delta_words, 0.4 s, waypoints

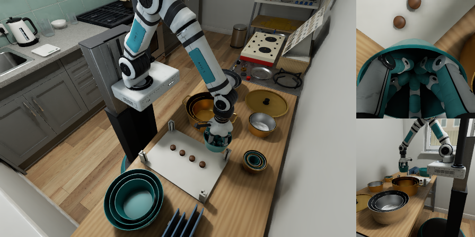R 155 683 482, 0 100 -1, 73 1 68, 6, tips 0 -18 145, 10 -5 140, 5 5 139, -6 5 139, -15 -3 142. Base. Camera 835, -2 74 67, 100 3 0

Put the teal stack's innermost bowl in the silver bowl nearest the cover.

R right 85 away 52 tipaway 1 ccw 1 open 29t500479504i512505502m498511501r502514503l490499502 B500500500
